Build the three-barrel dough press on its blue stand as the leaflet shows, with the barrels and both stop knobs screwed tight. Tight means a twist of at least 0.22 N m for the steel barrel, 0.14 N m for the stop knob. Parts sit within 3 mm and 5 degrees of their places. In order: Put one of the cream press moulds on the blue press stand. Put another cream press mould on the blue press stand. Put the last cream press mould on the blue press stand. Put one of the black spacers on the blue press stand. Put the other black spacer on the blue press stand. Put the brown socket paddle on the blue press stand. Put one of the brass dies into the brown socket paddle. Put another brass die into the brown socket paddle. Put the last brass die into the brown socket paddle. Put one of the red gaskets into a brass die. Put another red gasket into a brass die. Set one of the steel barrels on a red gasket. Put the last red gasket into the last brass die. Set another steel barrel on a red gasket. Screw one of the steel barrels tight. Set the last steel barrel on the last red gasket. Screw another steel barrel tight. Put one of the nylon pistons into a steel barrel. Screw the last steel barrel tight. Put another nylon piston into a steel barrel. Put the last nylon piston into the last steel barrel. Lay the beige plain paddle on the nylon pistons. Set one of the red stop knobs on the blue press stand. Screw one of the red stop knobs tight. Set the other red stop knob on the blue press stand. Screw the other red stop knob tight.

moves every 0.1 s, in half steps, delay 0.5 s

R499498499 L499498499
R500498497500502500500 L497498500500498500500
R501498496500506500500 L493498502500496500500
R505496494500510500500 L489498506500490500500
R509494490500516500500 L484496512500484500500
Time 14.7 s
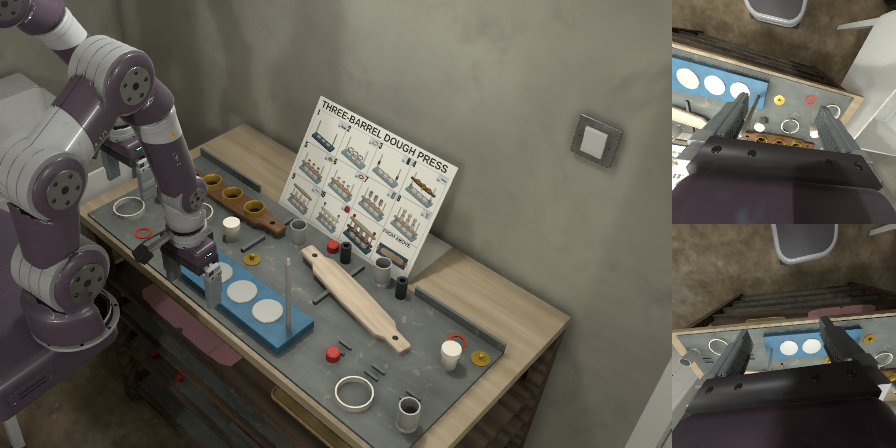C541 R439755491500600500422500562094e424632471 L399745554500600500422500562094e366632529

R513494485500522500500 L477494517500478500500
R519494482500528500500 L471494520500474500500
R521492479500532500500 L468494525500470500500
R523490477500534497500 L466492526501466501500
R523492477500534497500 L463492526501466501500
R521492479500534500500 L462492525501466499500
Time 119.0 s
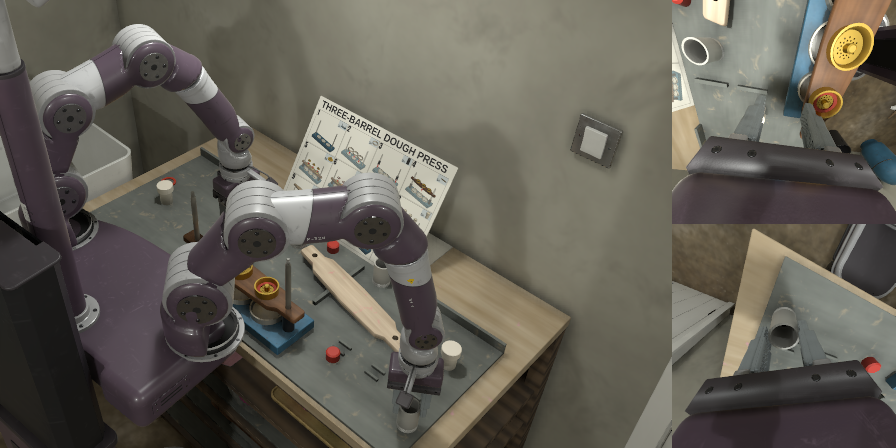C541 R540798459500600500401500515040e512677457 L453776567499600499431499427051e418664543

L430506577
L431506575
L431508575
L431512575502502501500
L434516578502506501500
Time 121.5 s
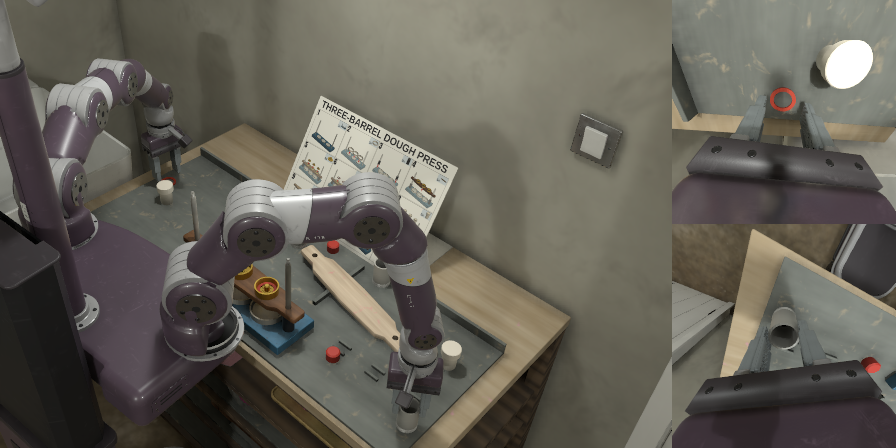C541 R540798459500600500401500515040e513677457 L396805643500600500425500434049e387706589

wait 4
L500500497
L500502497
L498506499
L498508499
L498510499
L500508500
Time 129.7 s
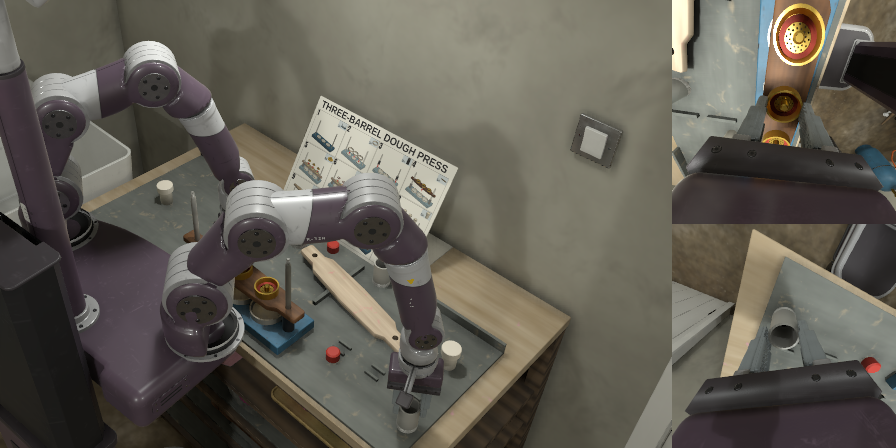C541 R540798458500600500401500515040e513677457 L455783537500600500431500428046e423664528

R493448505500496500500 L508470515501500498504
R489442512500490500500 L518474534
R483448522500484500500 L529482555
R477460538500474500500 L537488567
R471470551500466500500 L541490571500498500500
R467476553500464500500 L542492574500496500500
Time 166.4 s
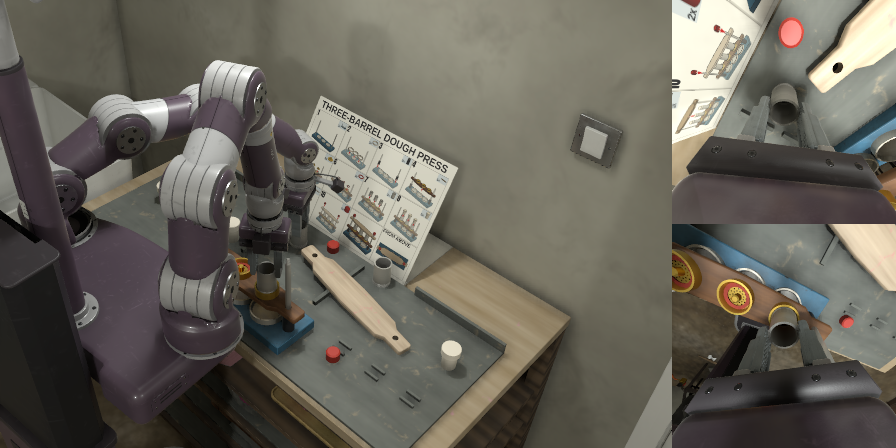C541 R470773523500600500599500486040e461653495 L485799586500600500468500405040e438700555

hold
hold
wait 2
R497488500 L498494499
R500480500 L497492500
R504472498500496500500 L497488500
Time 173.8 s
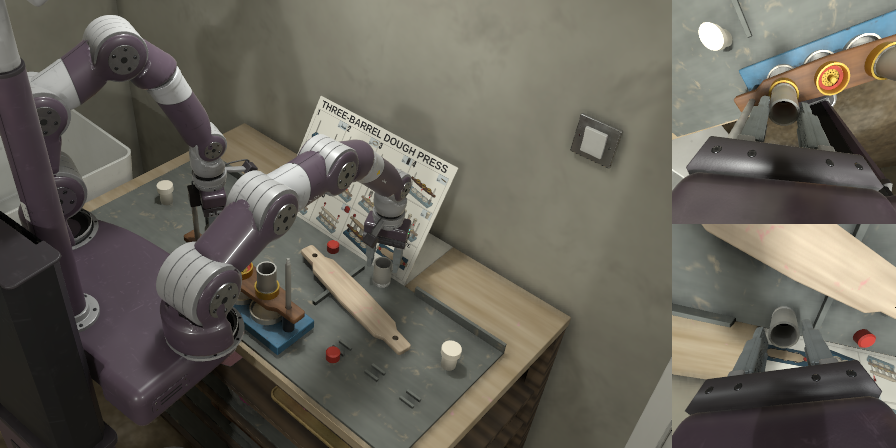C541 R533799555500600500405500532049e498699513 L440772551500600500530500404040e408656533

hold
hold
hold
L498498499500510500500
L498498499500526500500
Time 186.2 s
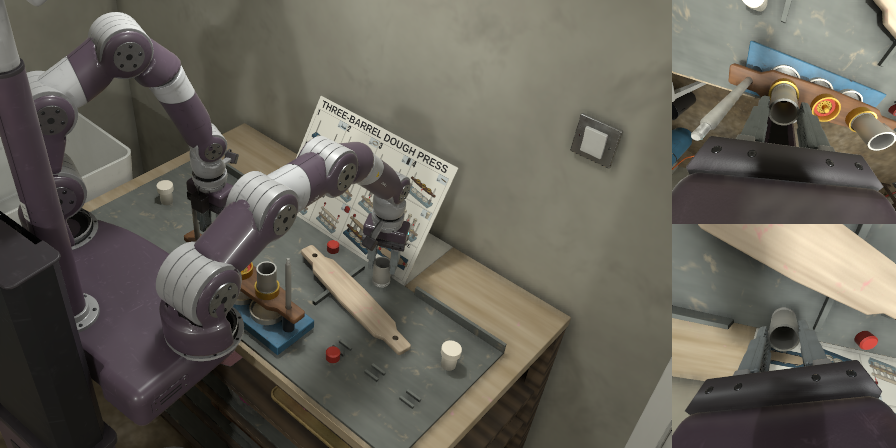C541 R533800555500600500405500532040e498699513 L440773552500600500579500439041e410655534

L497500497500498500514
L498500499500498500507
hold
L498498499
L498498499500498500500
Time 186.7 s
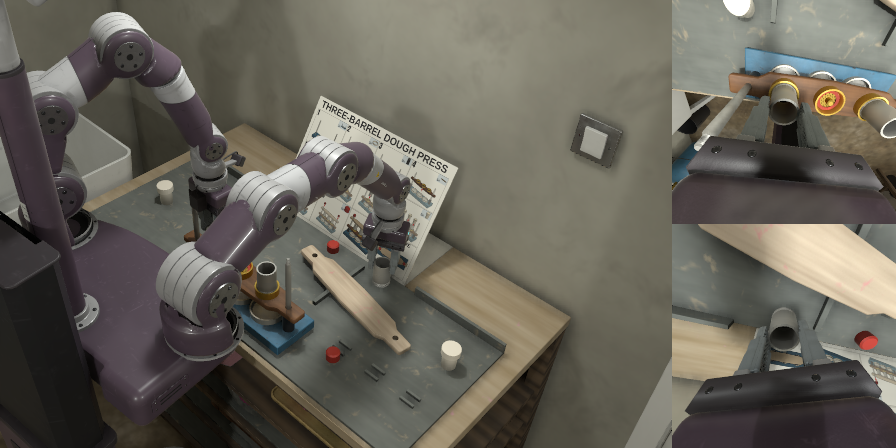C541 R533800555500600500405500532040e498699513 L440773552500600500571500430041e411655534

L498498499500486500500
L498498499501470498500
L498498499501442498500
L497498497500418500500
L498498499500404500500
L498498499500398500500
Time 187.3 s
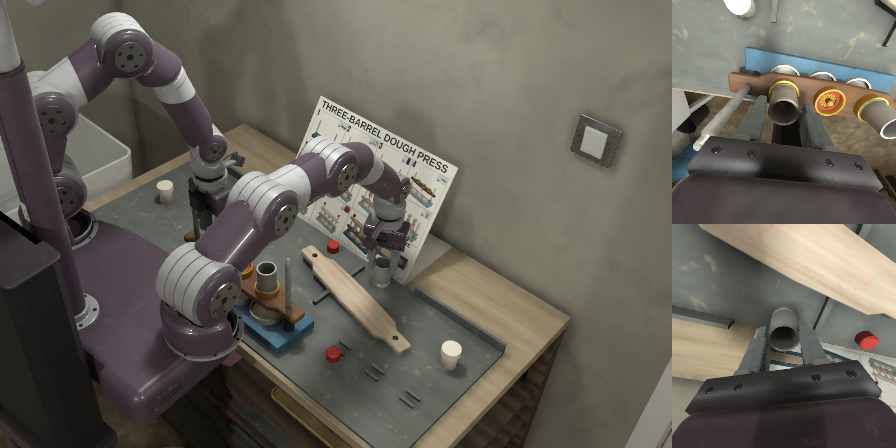C541 R533800555500600500405500532040e498699513 L440773552500600500573500432048e411655534

L498498499500394500500
L498500499500392500500
L498500499500394500500
L498498499500394500500
L498498499500394500500
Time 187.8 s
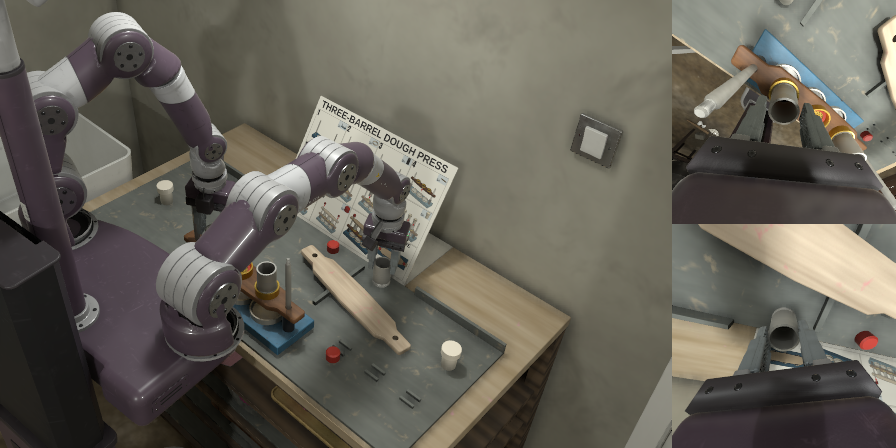C541 R533800555500600500405500532040e498699513 L440773551500600500599500483048e410655534

L498498499500394500500
L498498499500394500500
L498500499500394500500
L498500499500394500500
L498498499500394500500
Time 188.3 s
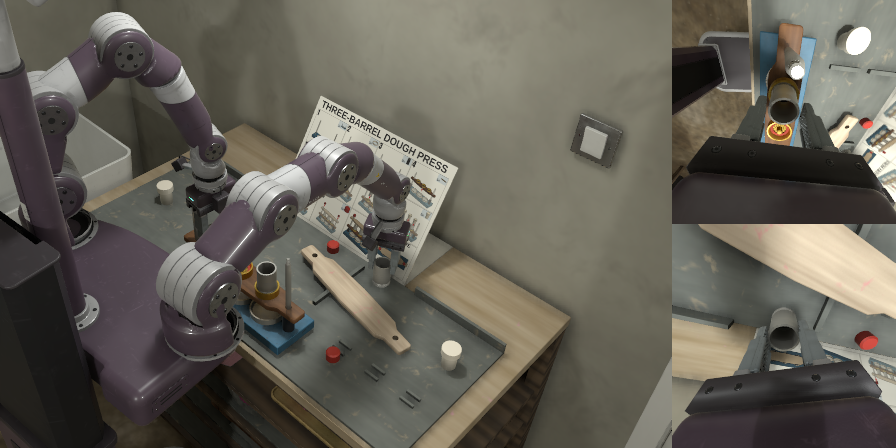C541 R533800555500600500405500532040e498699513 L440773551500600500567500574048e411655534

L498498499500394500500
L498498499500394500500
L498498499500394500500
L498498499500394500500
L498498499501394498500
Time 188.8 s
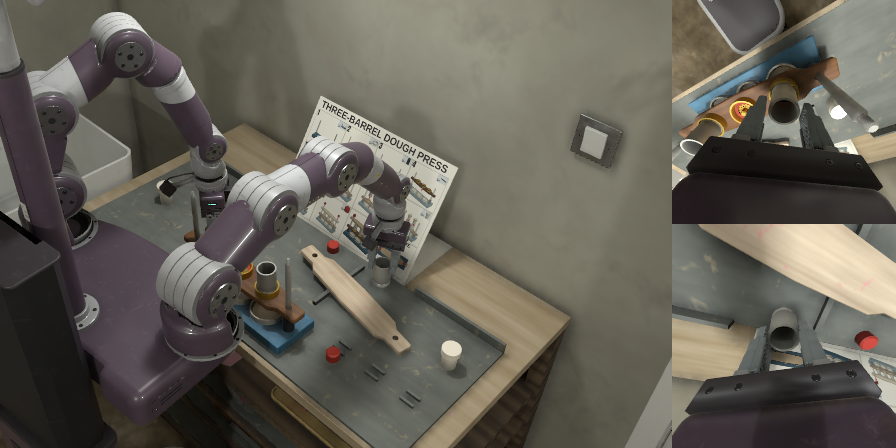C541 R533800555500600500405500532040e498699513 L440773551500600500463500593048e411655534

L498498499501394498500
L498498499500394500500
L498498499500394500500
L498500499500394500500
L498500499501394498500
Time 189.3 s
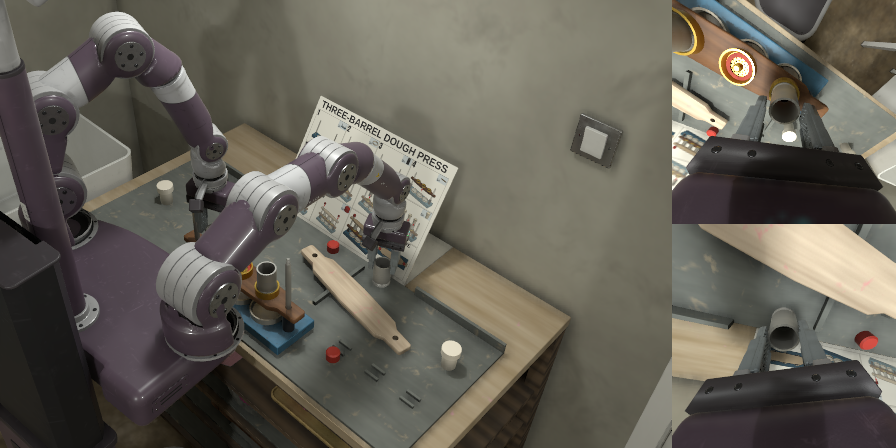C541 R533800555500600500405500532040e498699513 L440773551500600500402500519048e411655534

L498498499501394498500
L498498499500394500500
L498498499500400500500
L498498499500408500500
L497498497500432500500
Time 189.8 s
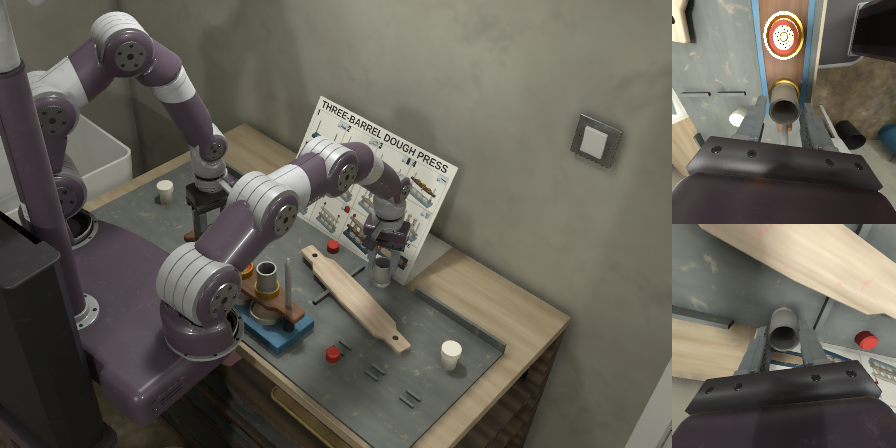C541 R533800555500600500405500532040e498699513 L440773551500600500425500434048e411655534

L498498499500456500500
L498498499501478498500
hold
hold
L498498499500502500489
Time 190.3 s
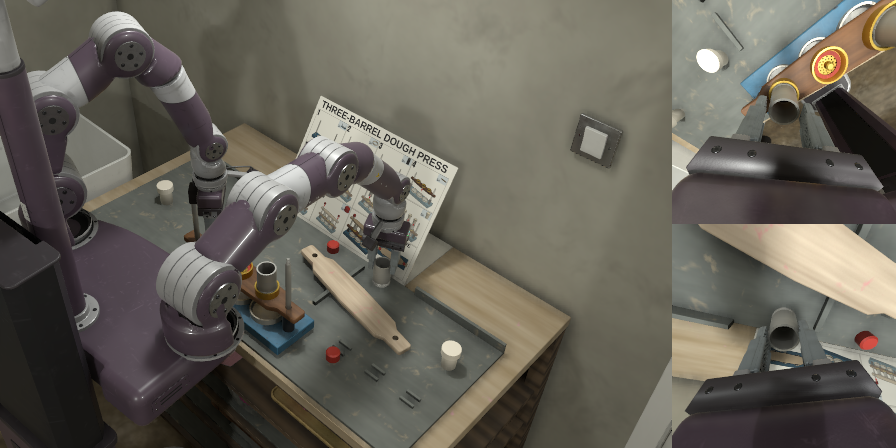C541 R533800555500600500405500532040e498699513 L440773551500600500510500401048e411654534

hold
hold
hold
L498498499500502500500
L498500499500512500500
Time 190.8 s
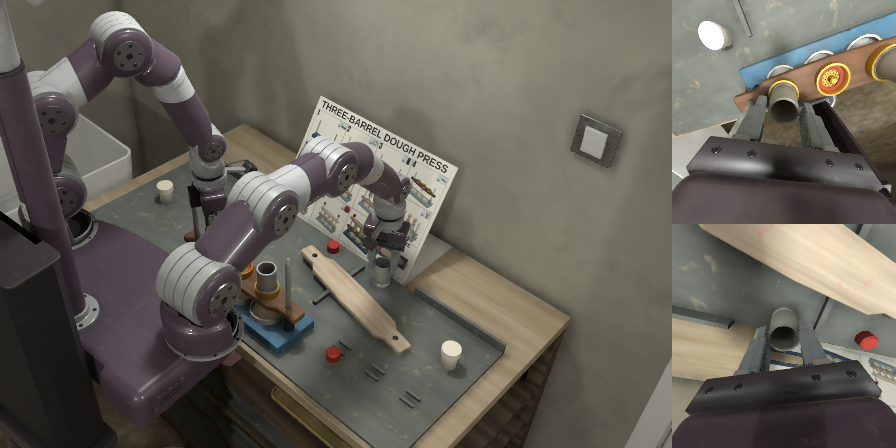C541 R533800555500600500405500532040e498699513 L440773551500600500531500405048e410654534

L498500499500526500500
L498500499500548500500
L498500499500570500500
L498500499500586500500
L498500499500596500500
L498500499500600500500
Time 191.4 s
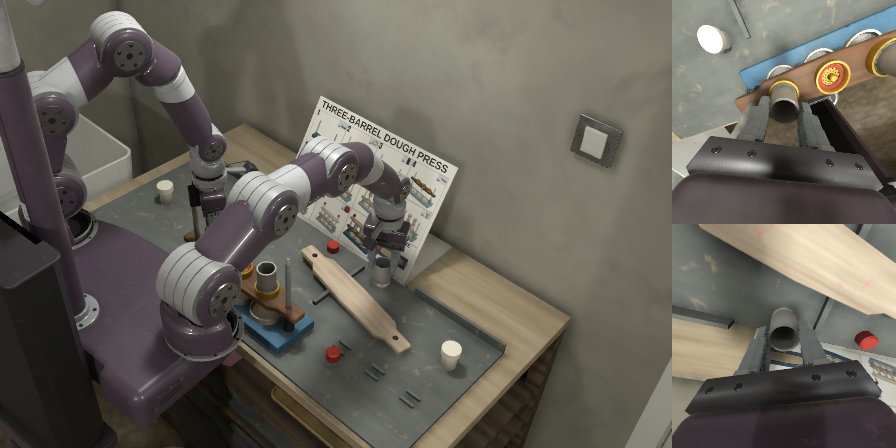C541 R533800555500600500405500532040e498699513 L440773551500600500521500402041e411654534

L498500499500600500500
L498500499500602500500
L500500500500602500500
L500500500500600500500
L498500499500600500500
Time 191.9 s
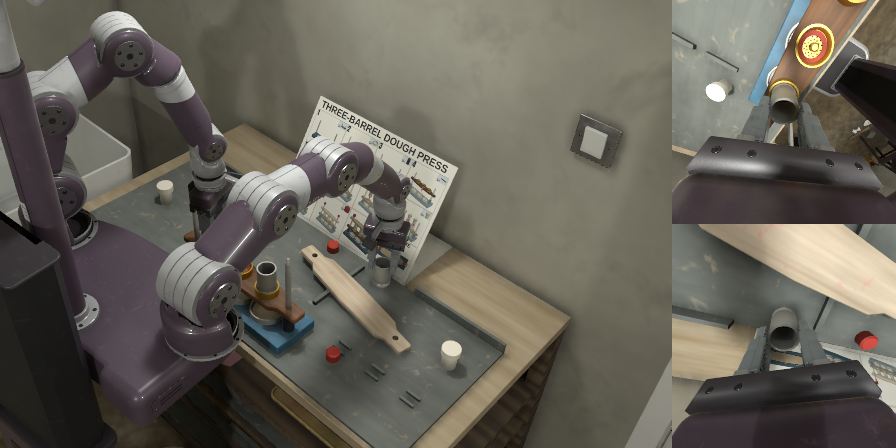C541 R533800555500600500405500532040e498699513 L440773551500600500443500418041e411654534

L498500499501602498500
L498500499500602500500
L500500500500602500500
L500500500500600500500
L498500499500600500500
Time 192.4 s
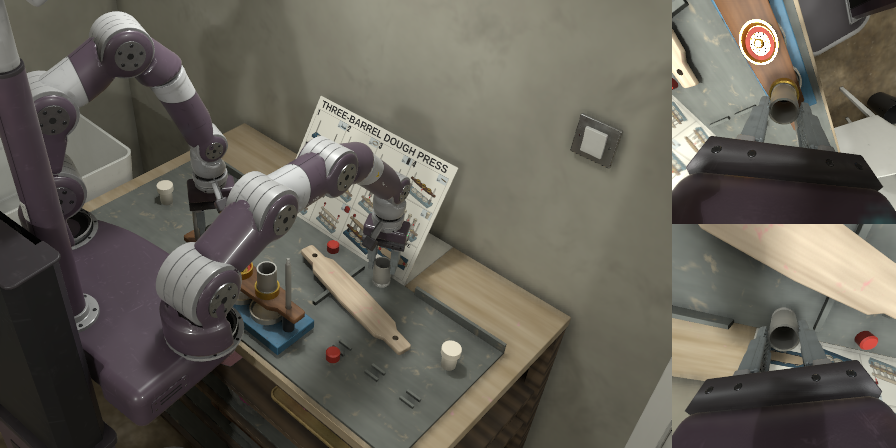C541 R533800555500600500405500532040e498699513 L440773551500600500401500489041e411654534

L498500499500602500500
L498500499500602500500
L498500499500600500500
L501500498500600500500
L501500498500602500500
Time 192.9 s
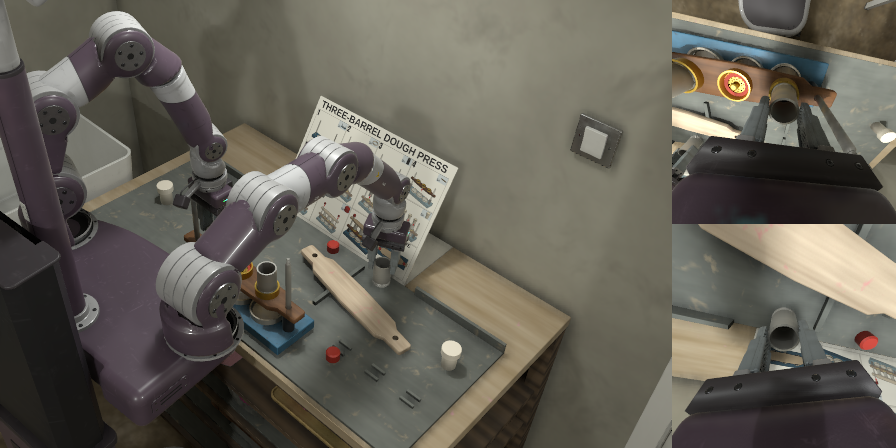C541 R533800555500600500405500532040e498699513 L440773551500600500434500575041e411654534

L500500497501602498500
L500500497501602498500
L501500498500602500500
L501500498500602500500
L500500497500600500500
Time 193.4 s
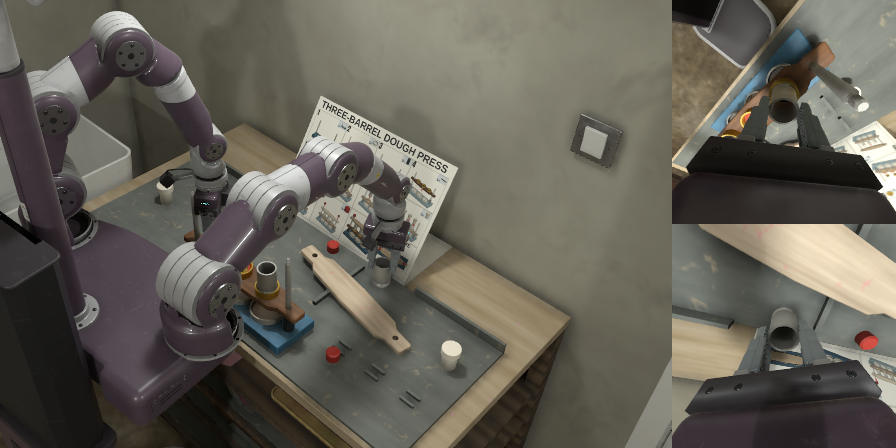C541 R533800555500600500405500532040e498699513 L440773551499600500533501594041e411655534

L500500497500600500500
L500500497500602500500
L500500497500600500500
L500500497500592500500
L500500497500580500500
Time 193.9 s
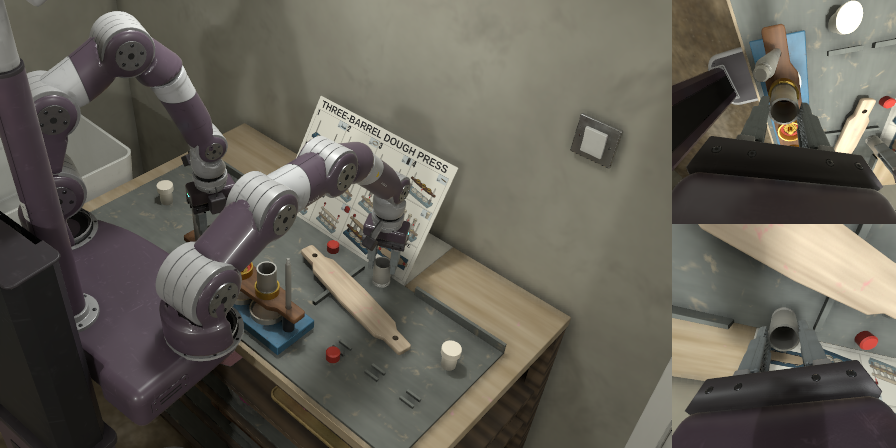C541 R533800555500600500405500532040e498699513 L440773552500600500593500536041e411654534

L500500497500558500500
L500500497500536500500
L500500497500518500500
hold
hold
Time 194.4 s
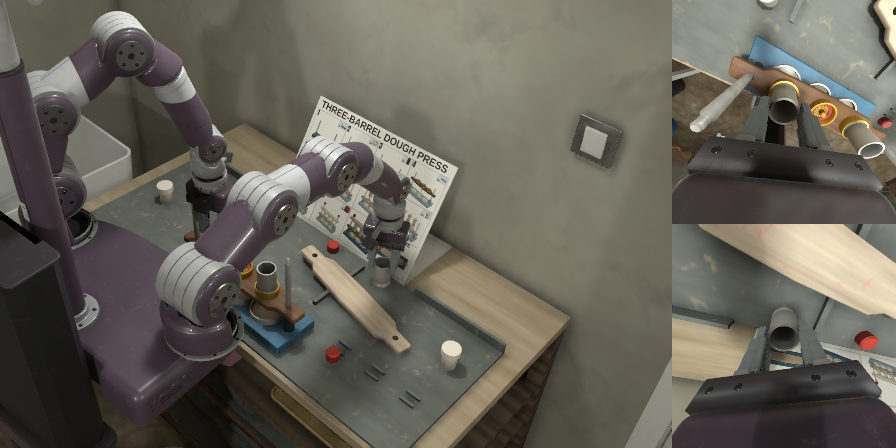C541 R533800555500600500405500532040e498699513 L440773551500600500582500443041e411654534

L498500499500498500515
L498500499500498500506
hold
L498498499
L498498499500498500500
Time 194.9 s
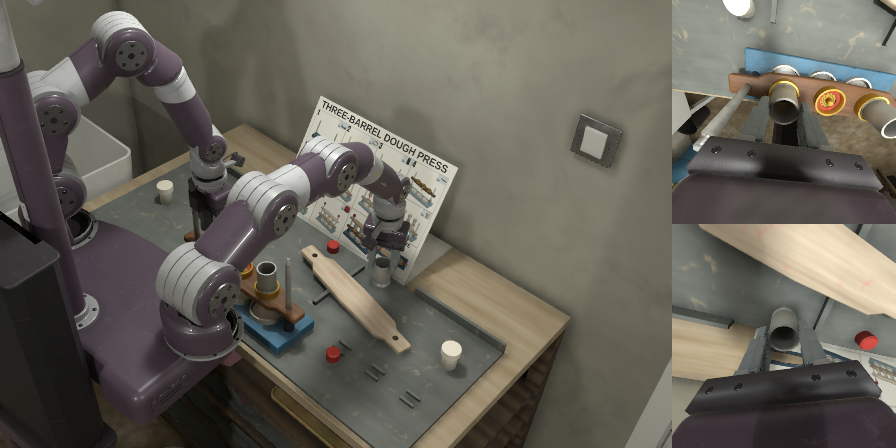C541 R533800555500600500405500532040e498699513 L440773551500600500571500430041e411654534

L498498499500488500500
L498498499500474500500
L498498499500452500500
L498498499500432500500
L498498499500416500500
L498498499500406500500
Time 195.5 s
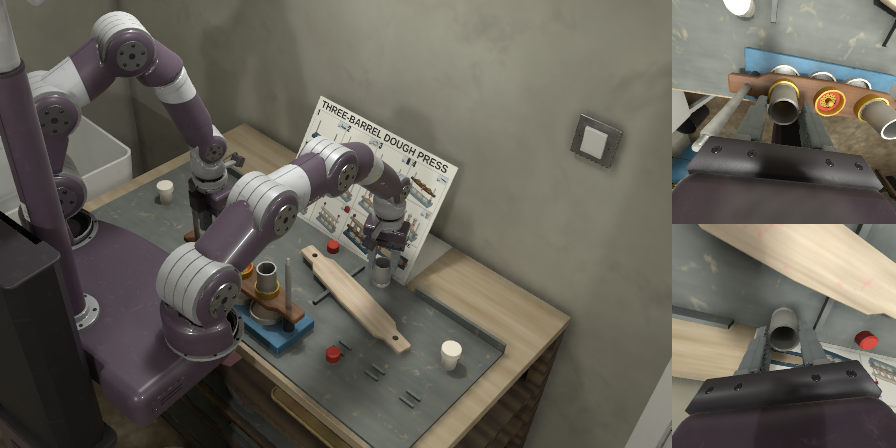C541 R533800555500600500405500532040e498699513 L440773551500600500572500430047e411655534

L498498499500404500500
L498500499500404500500
L498500499500404500500
L498498499502404501500
L498498499502404501500
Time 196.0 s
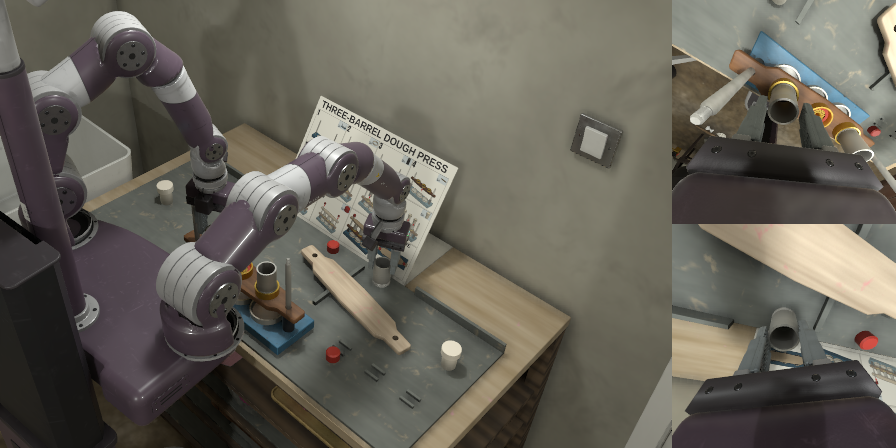C541 R533800555500600500405500532040e498699513 L440773551500600500599500483047e411654534

L498498499500404500500
L498498499500410500500
L498498499500422500500
L498500499501444498500
L498500499501464498500
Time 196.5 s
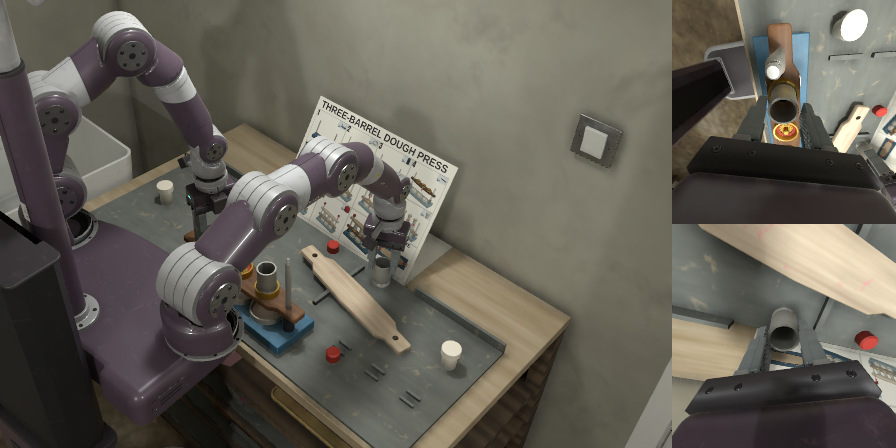C541 R533800555500600500405500532040e498699513 L440773551500600500579500561047e411654534

L497498497500482500500
hold
hold
L498498499500502500494
hold
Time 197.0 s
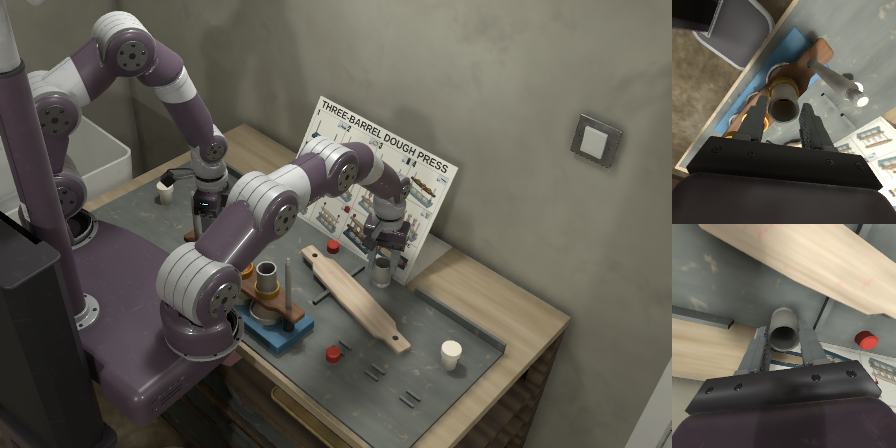C541 R533800555500600500405500532040e498699513 L440773551500600500515500599047e411654534

L498500499500500500494
hold
hold
Re500500500 L498500499500504500500e496506499
L498500499500510500500
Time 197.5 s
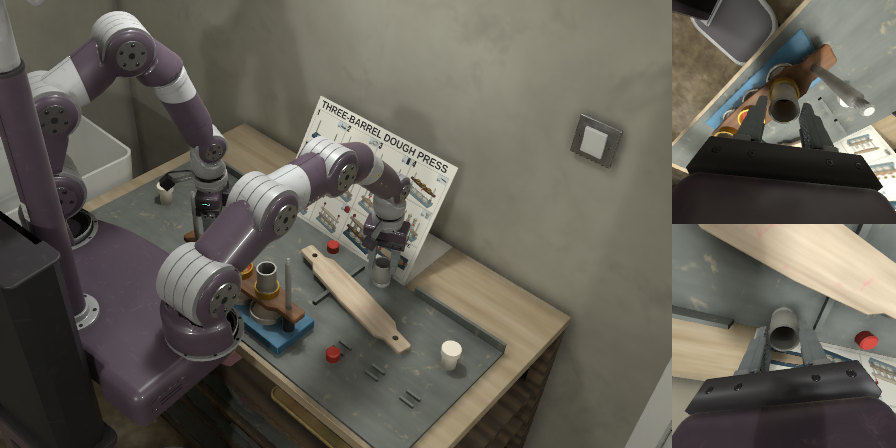C541 R533800555500600500405500532040e498699513 L440773551500600500508500600041e411654534

L498500499500518500500
L498500499500526500500
L498500499500536500500
L498500499500544500500
L498500499500548500500
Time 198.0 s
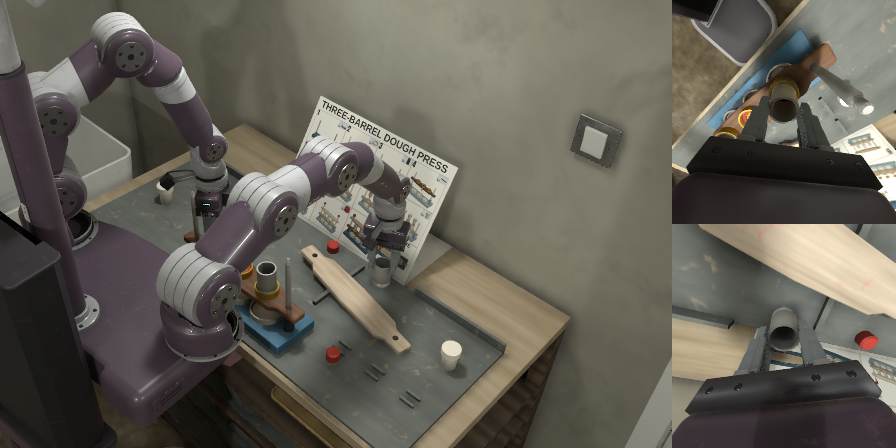C541 R533800555500600500405500532040e498699513 L440773551500600500510500600040e411655534

L498500499500552500500
L498500499500554500500
L498500499500554500500
L498500499500554500500
L498500499500554500500
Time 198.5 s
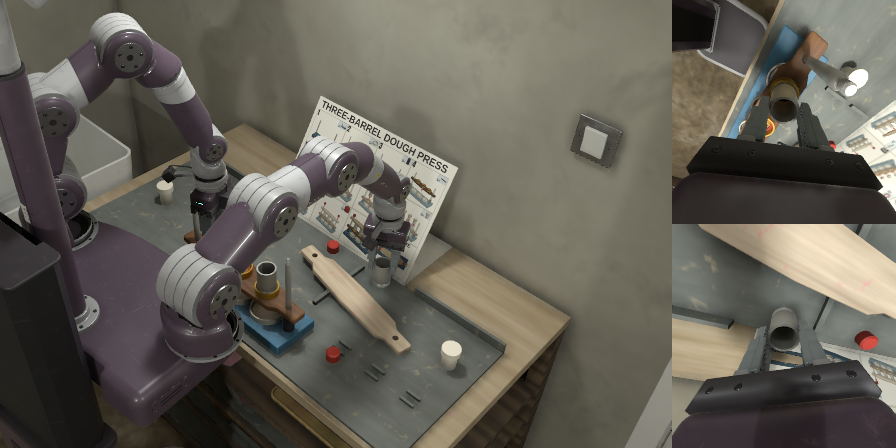C541 R533800555500600500405500532040e498699513 L440773551500600500545500589040e411655534

L498500499500556500500
L498500499500556500500
L498500499500554500500
L498500499500554500500
L498500499500554500500
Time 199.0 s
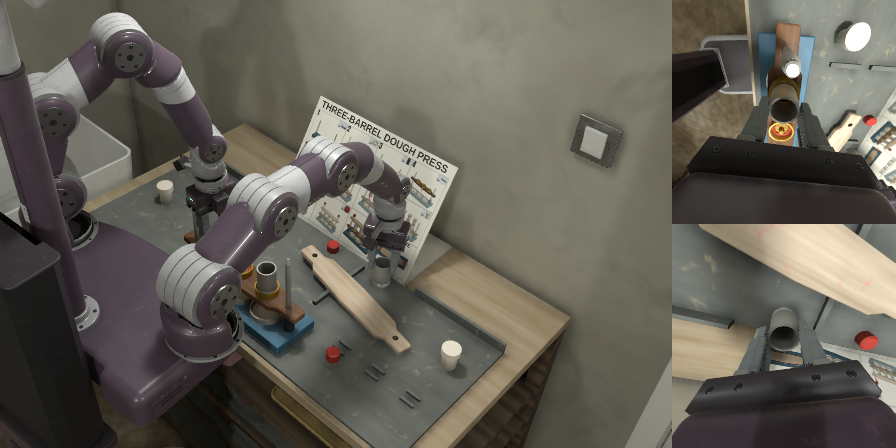C541 R533800555500600500405500532040e498699513 L440773551500600500583500556040e411655534

L498500499500554500500
L500500500500550500500
L500500500500546500500
L498500499500540500500
L498500499500532500500
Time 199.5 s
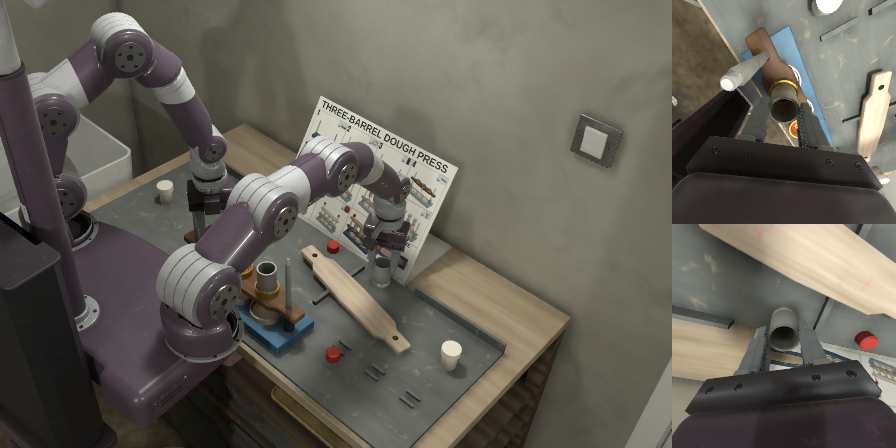C541 R533800555500600500405500532040e498699513 L440773551500600500600500507040e411655534

L498500499500522500500
L500498500500514500500
hold
hold
hold
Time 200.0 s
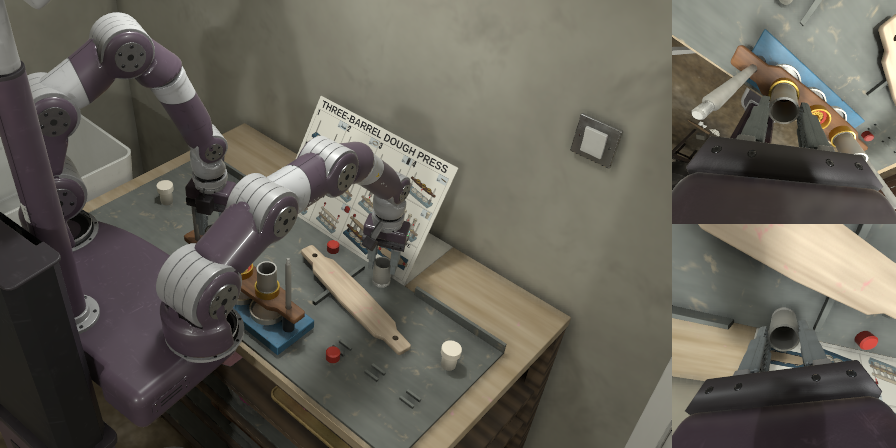C541 R533800555500600500405500532040e498699513 L440773551500600500595500468040e411655534

L498498499501502498492
hold
L498498499500502500500
L500498497500506500500
L498498499500508500500
L498498499500508500500
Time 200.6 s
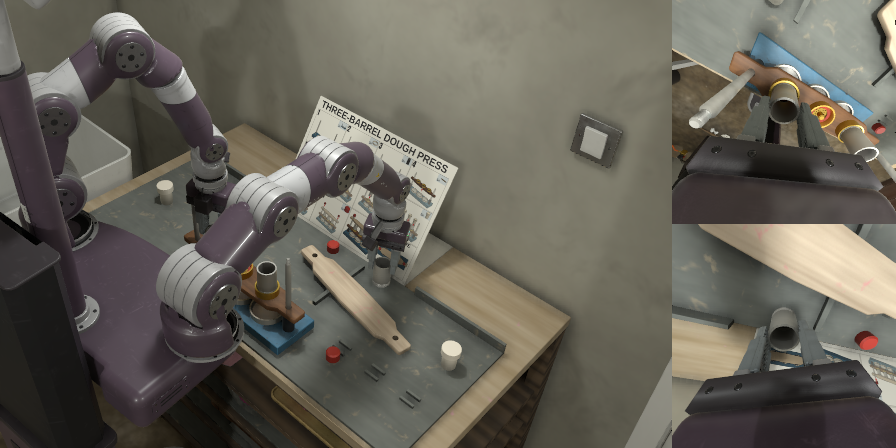C541 R533800555500600500405500532040e498699513 L440773551499600500593501462040e411655534

L498498499500508500500
L498498499500508500500
hold
hold
L498498499500504500514
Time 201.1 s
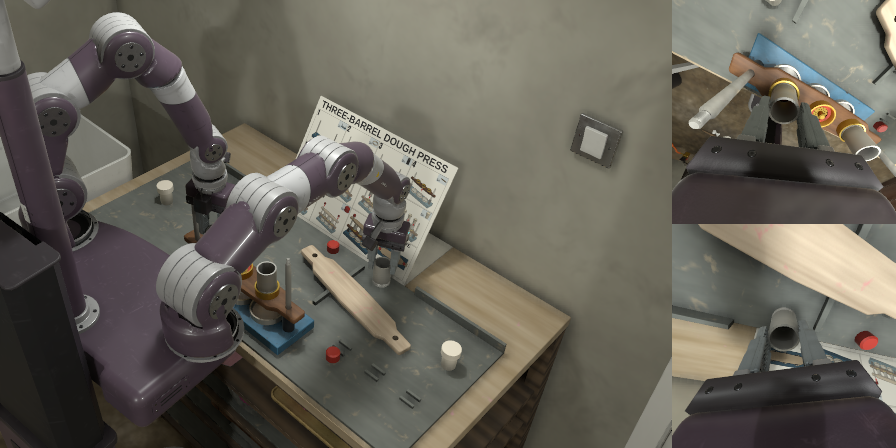C541 R533800555500600500405500532040e498699513 L440773551500600500591500459040e411655534

L498498499500504500508
hold
hold
hold
hold
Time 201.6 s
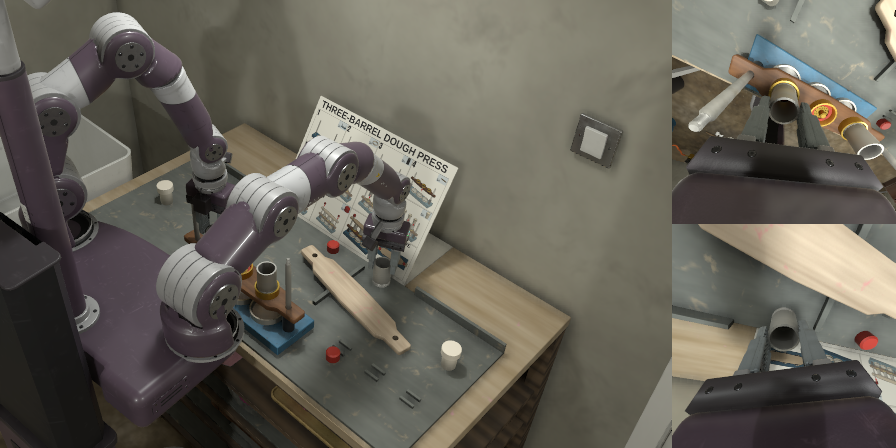C541 R533800555500600500405500532040e498699513 L440773551500600500590500457040e411655534

R498488499 L498490499
R497478497 L500480500
R495462496 L502472504500496500500
R493450496500496500500 L507468514500492500505
R488448495500490500500 L524474537500484500500
R483452495500482500500 L538486557500474500500
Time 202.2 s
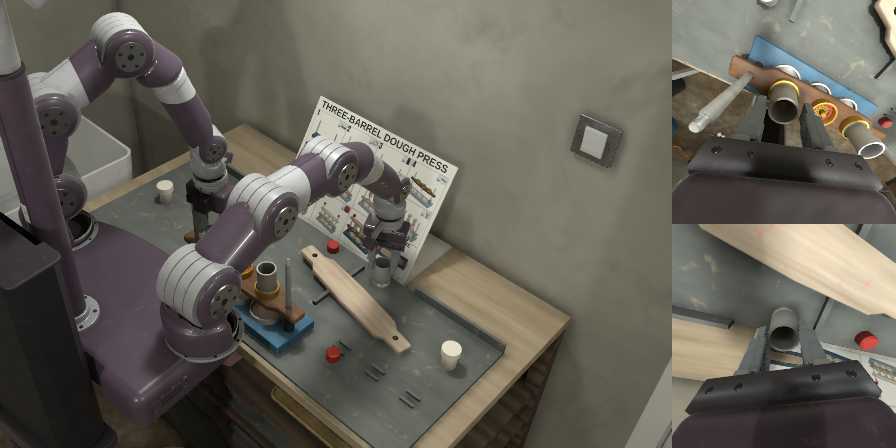C541 R533800555500600500405500532040e498698513 L440773551499600500589500455048e410654534

R476462497499472502500 L546492572500468500500
R470470498499466502500 L542494577500464500500
R467474495500464500500 L512500574501464498500
R466472494500464500500 L475504571501464498503
R464472492500464500500 L446508567501464498500
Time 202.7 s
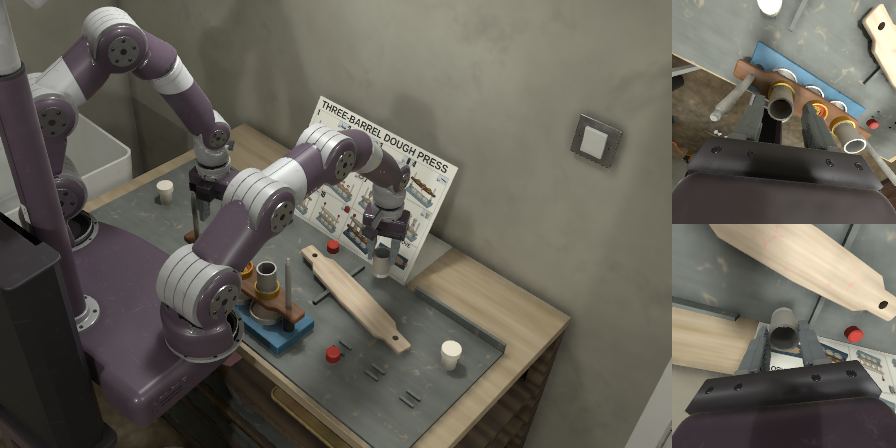C541 R532790554500600500404500528040e496690512 L443767555500600500592500461053e409652534

R466474494500464500500 L432512568503464500496
R468476494499464502500 L428514567503466500500
R468476494499464502500 L428512567502464501500
R467476495500462500500 L428512567502464501500
R467476492500462500500 L428512567502464501500
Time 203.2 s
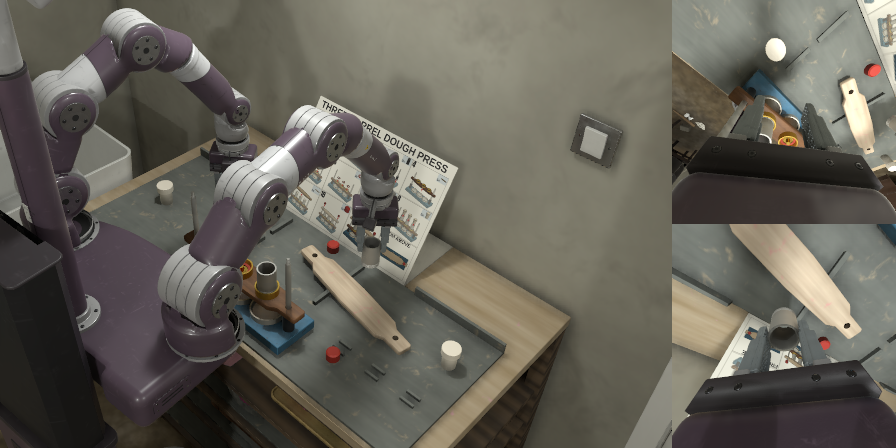C541 R524782553500600500400500495040e490679510 L447766577500600499600500496056e411658547

R467476492500464500500 L426512566502464501500
R467476495500464500500 L426512566502466501500
R467478495497464500500 L432518560502468501500
R467480495499464502500 L440526553503470503500
R464486495500464500500 L445532547503472503500
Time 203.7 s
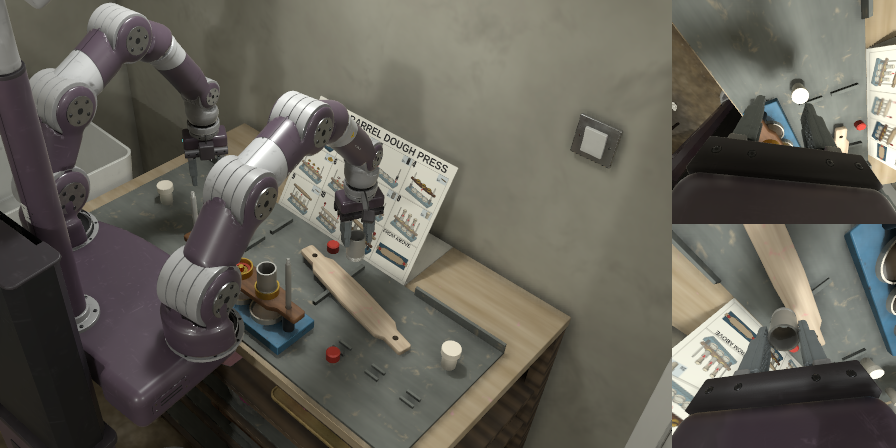C541 R516776552500600500407500464040e486673508 L430770594500600499597500526052e404660556

R463488497500464500500 L450536541503474500500
R462492498500464500500 L457536537503476500500
R462494498500464500500 L462534531502480501500
R462494498500462500500 L469532523502484501500
R462494498499464502500 L478532516502490501500
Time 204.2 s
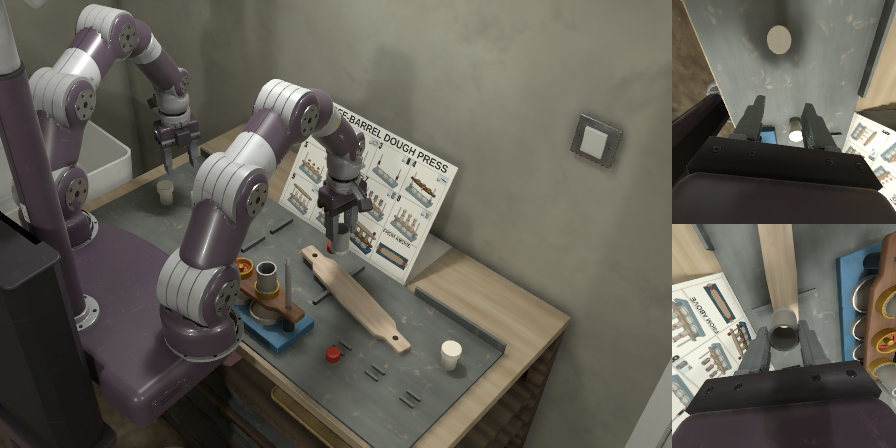C541 R506770551500600500427500431040e479666506 L410776613500600499582501557052e394668569

R462492498500464503500 L488532508502494501500
R462492498502464501500 L493530502
R462494498500464500500 L496524499
R463494500500464500500 L498520499
R463494497500464500500 L498514499
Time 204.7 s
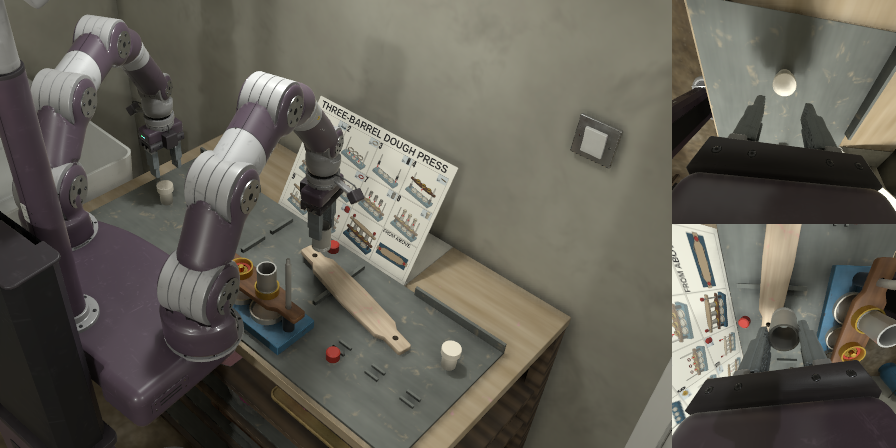C541 R495769551501600500455500410040e473663506 L400785622500600499570500571052e390677577

R463494497500464500500 L500508497
R463492497502462501500
R463494497502462501500
R462494498500464500500
R463492497500464500500
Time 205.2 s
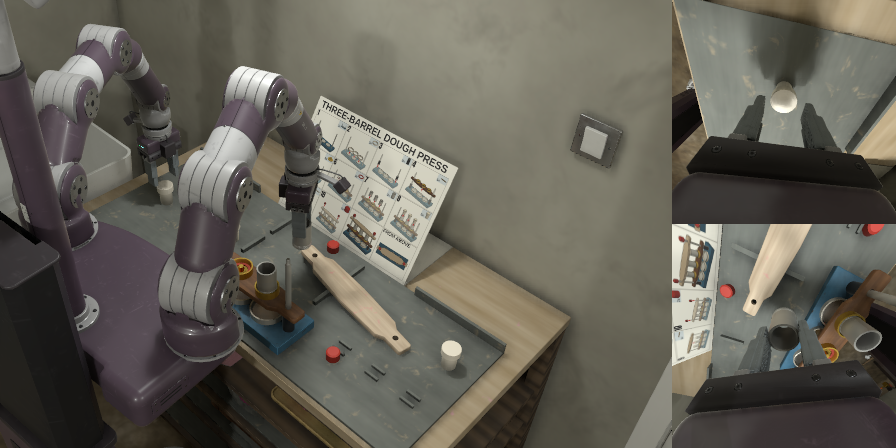C541 R485768551501600500488500401040e467661505 L399793623500600499569501572052e390682580

R466494494499464502500
R468496491499464502500
R474496485500464500500
R477498480502464501500
R477498477502464501500
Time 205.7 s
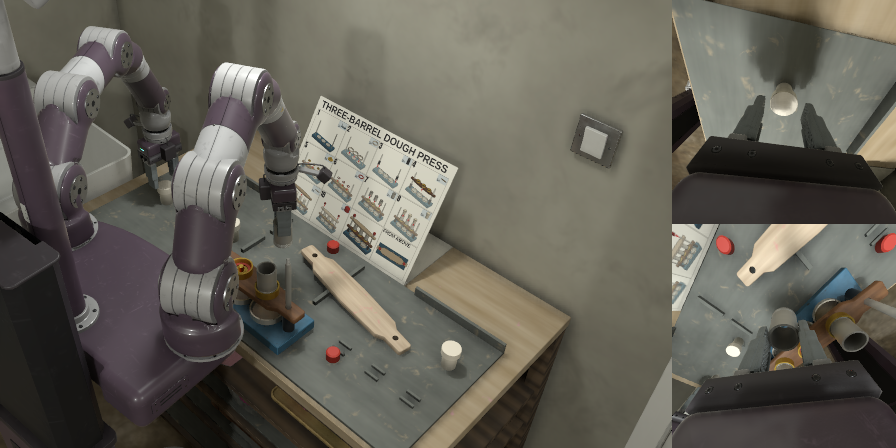C541 R476767551501600500520500402040e463659505 L399794623500600500569500572052e390682580

R479498479500466500500
R479498482500468500500
R480498483500468500500
R482498481500470500500
R483500480499472502500
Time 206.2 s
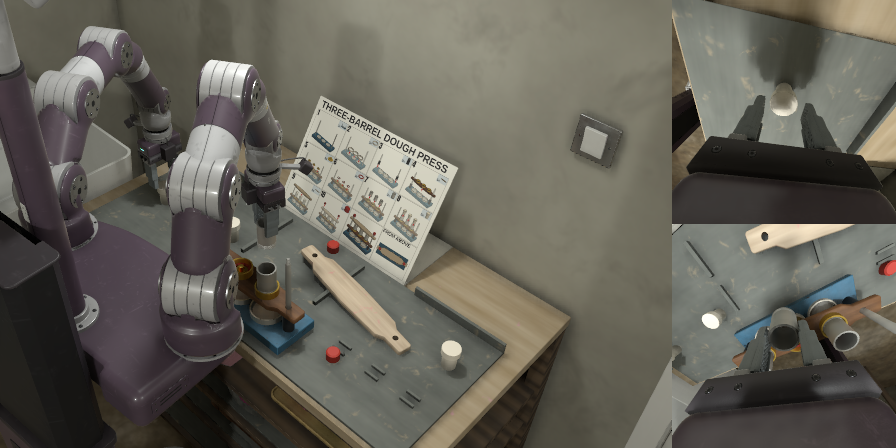C541 R467767548500600500555500417040e458657503 L399794623500600500569500572052e390682580

R485498484499476502500
R486498485500478500500
R486500488500478500500
R486500488500480500500
R488500487500484500500
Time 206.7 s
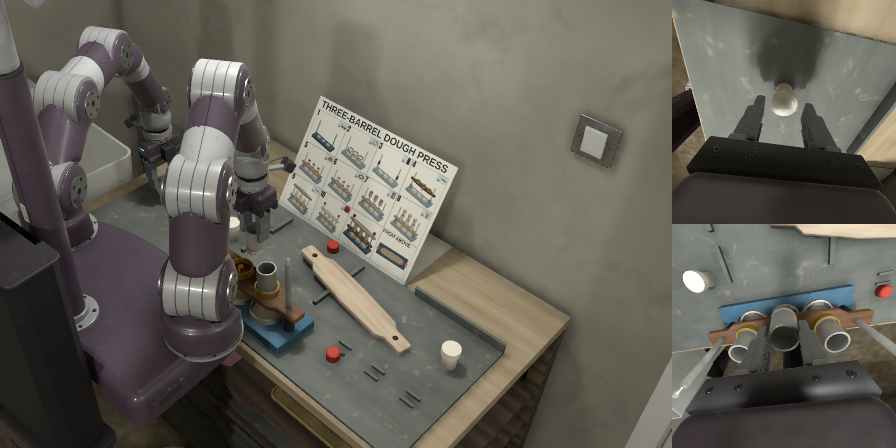C541 R462767544501600500576500435040e455655501 L399794623500600500569500572052e390682580

R491502486502486501500
R492506488502488501500
R492506488500488500500
R492506488500490500500
R492508491500494500500
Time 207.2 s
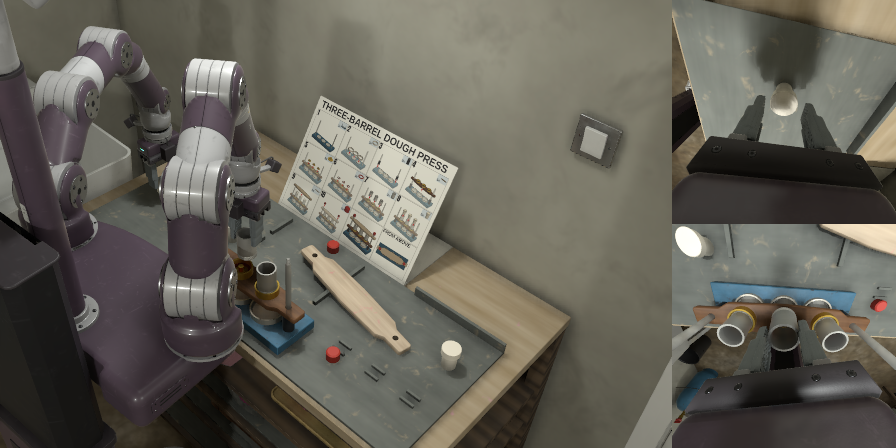C541 R458768541500600500588500453040e453654499 L399794623500600500569500572052e390682580

R495508493500496500500
R498504493500496500500
hold
hold
hold
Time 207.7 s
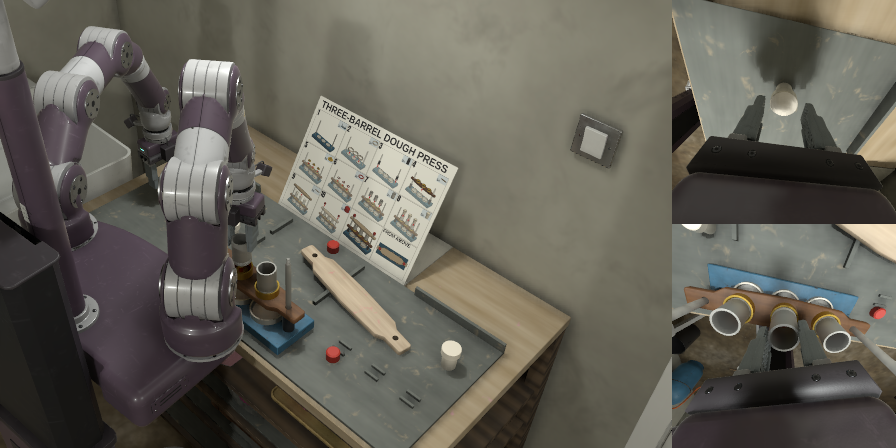C541 R455770538500600500593500464040e452655499 L399794623500600500569500572052e390682580

hold
hold
hold
R501498496 L501496496
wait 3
R501498498 L500500497
R501502498 L500504497
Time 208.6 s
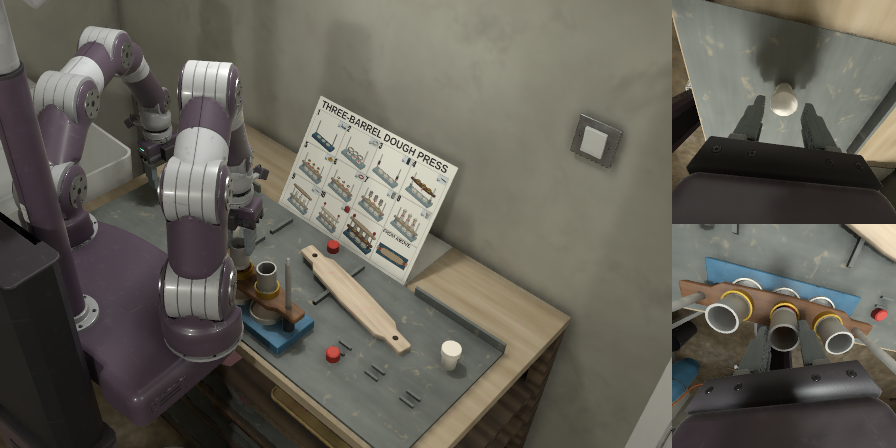C541 R455771537500600500594500466040e452655499 L399794623500600500569500572052e390682580

R503504497 L500510497
R503506497 L500514497
R500504497 L500514497501500498500
R500504497 L500514500
L500510500
L501508498
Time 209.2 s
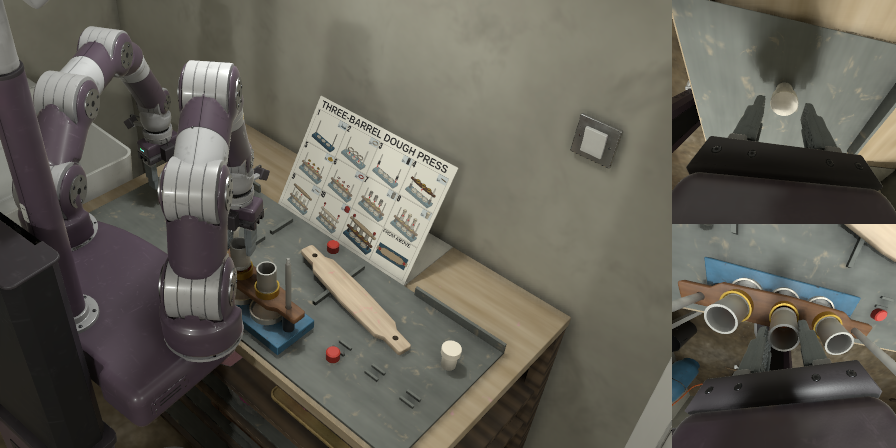C541 R455772537500600500594500466040e452656500 L399795623500600500569500572052e390683580

L501504496
L501502496500500500485
hold
R500500497
hold
